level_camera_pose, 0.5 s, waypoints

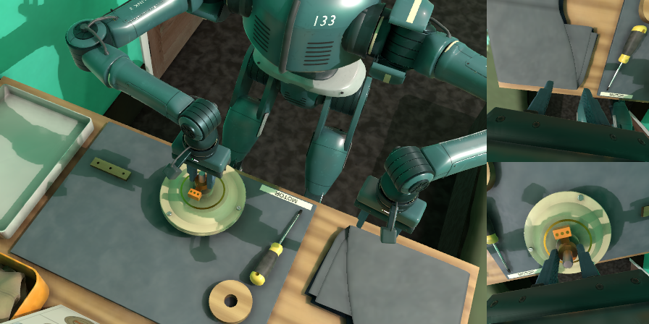R -51 981 601, -1 100 0, -91 -1 42, 31. L 292 916 457, 0 100 -1, -86 0 51, 50. Base. Camera 1104, 3 83 55, 100 -4 0
R487745400499600500409499542031 L573729364500600499414500551050 B500500500

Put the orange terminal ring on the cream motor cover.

R487748400499600500409499542025
